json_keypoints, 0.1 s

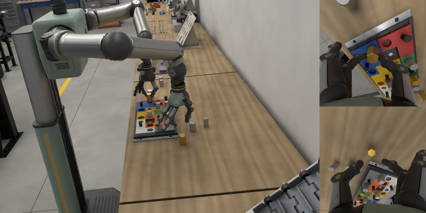R 540 -294 118, 0 0 -100, -89 -46 0, 44, tips 0 -32 145, 23 100 132, 0 30 146, -23 102 129. L 409 143 77, -1 1 -100, 85 -52 -2, 21, tips 0 20 145, 23 -78 145, 0 -19 146, -23 -82 144. Base. Camera 444 -1515 772, 1 91 -42, 99 -5 -9
{"right": {"points": [540.3, -294.7, 237.9, 568.4, -279.6, 117.9, 511.3, -309.0, 118.0], "thumb": [0.0, -32.1, 144.6], "index": [23.0, 100.0, 131.5], "middle": [0.0, 29.9, 146.3], "ring": [-23.0, 102.4, 129.2]}, "left": {"points": [411.1, 142.4, 197.4, 426.7, 132.5, 77.1, 392.1, 153.9, 77.7], "thumb": [0.0, 19.5, 144.8], "index": [23.0, -78.3, 145.0], "middle": [0.0, -18.8, 146.3], "ring": [-23.0, -81.9, 143.9]}, "base": [0.0, 0.0, 0.000]}

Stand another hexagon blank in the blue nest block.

{"right": {"points": [540.1, -294.5, 238.0, 568.5, -279.3, 118.0, 510.9, -308.9, 118.1], "thumb": [0.0, -32.2, 144.6], "index": [23.0, 102.7, 128.9], "middle": [0.0, 30.1, 146.3], "ring": [-23.0, 102.2, 129.4]}, "left": {"points": [411.9, 142.4, 195.0, 420.7, 136.6, 74.8, 398.6, 150.0, 75.3], "thumb": [0.0, 0.3, 137.0], "index": [23.0, -77.9, 145.2], "middle": [0.0, 9.2, 133.4], "ring": [-23.0, -81.5, 144.1]}}
